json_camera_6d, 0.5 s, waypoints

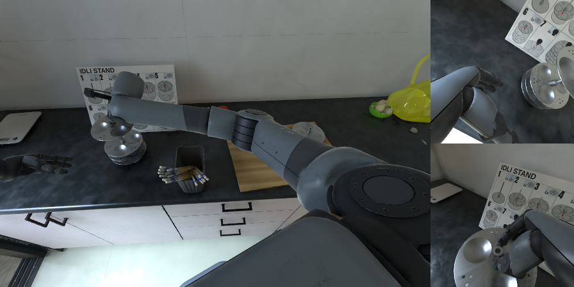R -373 -84 650, -45 72 53, -36 -68 64, 4, tips 17 30 123, 24 57 125, 6 45 64, -14 43 56. L -499 76 591, 81 25 54, 52 14 -84, 96, tips 17 13 122, 29 -106 123, 6 -107 125, -18 -107 121. Camera 653, 0 -64 -77
{"right": {"position": [-0.373, -0.084, 0.650], "rotation": [-0.821, -0.095, -0.562, -0.356, -0.684, 0.637], "gripper": 0.004, "thumb": [0.017, 0.030, 0.123], "index": [0.024, 0.057, 0.125], "middle": [0.006, 0.045, 0.064], "ring": [-0.014, 0.043, 0.056]}, "left": {"position": [-0.499, 0.076, 0.591], "rotation": [0.281, -0.960, 0.018, 0.522, 0.137, -0.842], "gripper": 0.096, "thumb": [0.017, 0.013, 0.122], "index": [0.029, -0.106, 0.123], "middle": [0.006, -0.107, 0.125], "ring": [-0.018, -0.107, 0.121]}}

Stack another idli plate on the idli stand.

{"right": {"position": [-0.373, -0.078, 0.659], "rotation": [-0.817, -0.097, -0.569, -0.356, -0.690, 0.630], "gripper": 0.000, "thumb": [0.020, 0.040, 0.120], "index": [0.023, 0.046, 0.121], "middle": [0.006, 0.045, 0.064], "ring": [-0.013, 0.043, 0.056]}, "left": {"position": [-0.499, 0.075, 0.591], "rotation": [0.281, -0.960, 0.018, 0.522, 0.137, -0.842], "gripper": 0.096, "thumb": [0.017, 0.013, 0.122], "index": [0.029, -0.106, 0.123], "middle": [0.006, -0.107, 0.125], "ring": [-0.018, -0.107, 0.121]}}
